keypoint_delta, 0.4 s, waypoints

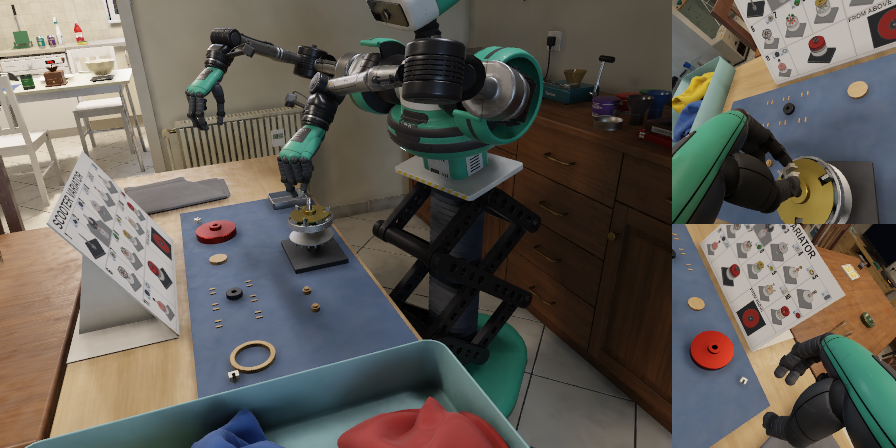R -344 309 1318, 1 100 1, -61 1 -80, 38, tips 15 20 124, 24 73 125, 6 74 125, -10 40 66, -21 39 60. L -107 401 1039, 2 100 0, 66 -1 75, 3, tips 15 -34 124, 16 -60 125, 7 -45 63, -10 -42 56, -22 -42 51. Base. Camera 572, -3 43 90, 100 6 0

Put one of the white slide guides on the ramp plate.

R500500499498500497503500504t499500500i500499500m500500500r500500500l500500500 L500516504495500498502500504t501487496i502512496m500500501r500500500l500500500 B500500500
